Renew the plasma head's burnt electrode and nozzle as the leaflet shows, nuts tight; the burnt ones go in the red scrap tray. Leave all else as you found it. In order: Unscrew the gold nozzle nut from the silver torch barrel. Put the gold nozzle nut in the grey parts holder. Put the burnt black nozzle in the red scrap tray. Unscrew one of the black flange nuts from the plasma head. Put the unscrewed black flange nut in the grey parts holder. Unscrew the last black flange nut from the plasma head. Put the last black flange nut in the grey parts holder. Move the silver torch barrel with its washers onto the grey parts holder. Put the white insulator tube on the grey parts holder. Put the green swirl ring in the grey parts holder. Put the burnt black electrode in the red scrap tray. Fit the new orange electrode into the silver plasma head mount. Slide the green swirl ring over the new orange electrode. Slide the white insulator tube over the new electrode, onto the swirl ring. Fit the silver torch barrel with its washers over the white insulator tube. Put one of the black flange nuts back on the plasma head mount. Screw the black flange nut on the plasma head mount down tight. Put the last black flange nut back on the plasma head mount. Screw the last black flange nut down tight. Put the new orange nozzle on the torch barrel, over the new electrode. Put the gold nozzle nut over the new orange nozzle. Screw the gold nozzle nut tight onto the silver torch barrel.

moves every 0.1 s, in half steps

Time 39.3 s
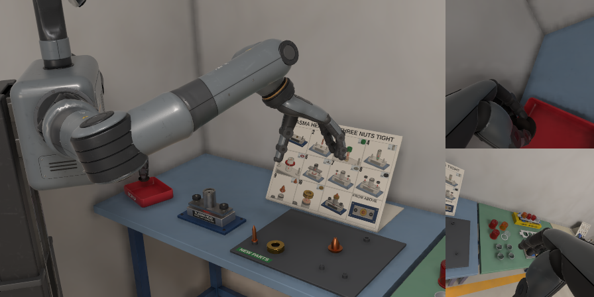C521 R536607510501600500599499516096t517487622i529606623m506607625r482607621e453573439 L415700713500600500509500400016t516470624i525438625m506438624r486457556e350637629

hold
L500506500
L498516498
L498532498
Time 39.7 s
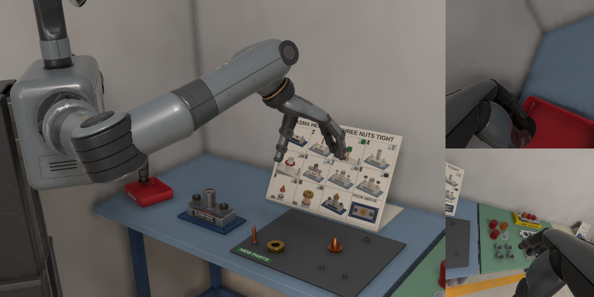C521 R536607510501600500599499516096t517487622i529606623m506607625r482607621e453573439 L415703713500600500509500400016t516470624i525438625m506438624r486457556e351637629

L498550500
L498552502e512510500
L500538500e508506501
L500520498
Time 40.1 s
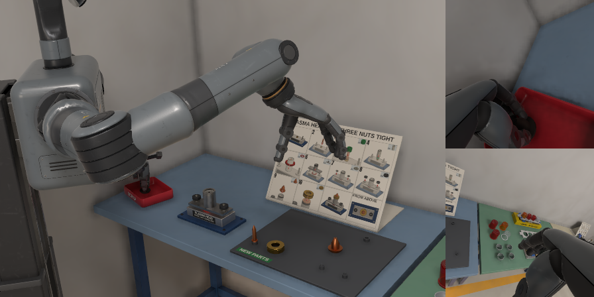C521 R536607510501600500599499516096t517487622i529606623m506607625r482607621e453573439 L415713713500600500508500400016t516470624i525438625m506438624r486457556e353640628

hold
L498502500
hold
Lt504483495
